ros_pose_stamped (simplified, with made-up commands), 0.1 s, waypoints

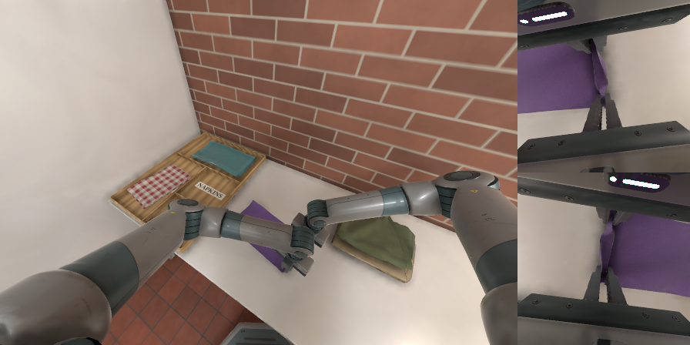R 480 -167 813, 4 6 -100, 62 78 7, 13. L 388 -97 813, 6 6 -100, -62 -78 -8, 9. Base. Head 2 45. Camera 133 -1 1587, 71 2 -71, 3 -100 0
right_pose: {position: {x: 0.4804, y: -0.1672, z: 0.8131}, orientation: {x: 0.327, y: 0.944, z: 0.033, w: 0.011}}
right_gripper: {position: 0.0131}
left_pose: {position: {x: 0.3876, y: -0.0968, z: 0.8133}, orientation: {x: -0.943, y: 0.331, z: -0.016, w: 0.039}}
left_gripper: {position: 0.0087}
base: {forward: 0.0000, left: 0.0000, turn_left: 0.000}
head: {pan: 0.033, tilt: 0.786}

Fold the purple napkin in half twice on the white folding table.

right_pose: {position: {x: 0.4855, y: -0.1602, z: 0.8132}, orientation: {x: 0.327, y: 0.944, z: 0.048, w: 0.017}}
right_gripper: {position: 0.0062}
left_pose: {position: {x: 0.3927, y: -0.0891, z: 0.8115}, orientation: {x: -0.942, y: 0.330, z: -0.018, w: 0.048}}
left_gripper: {position: 0.0044}
base: {forward: 0.0001, left: 0.0001, turn_left: 0.000}
head: {pan: 0.017, tilt: 0.789}
